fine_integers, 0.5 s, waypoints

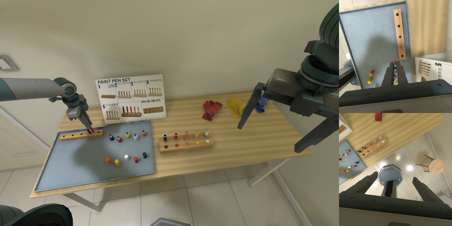R 394 -198 488, -1 0 -100, -34 -94 0, 128. L 536 546 162, 0 1 -100, 94 34 0, 11. Base. Camera 133 17 815, 65 12 -75, 19 -98 0
39364,-19830,48823,30896,-5463,-83,12800,53594,54597,16221,-18081,-25672,-102,1078,0,0,0

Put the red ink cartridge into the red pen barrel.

39375,-19882,48826,30903,-5465,-76,12800,56136,34288,18838,-18101,-25676,15,0,-1,-4,1
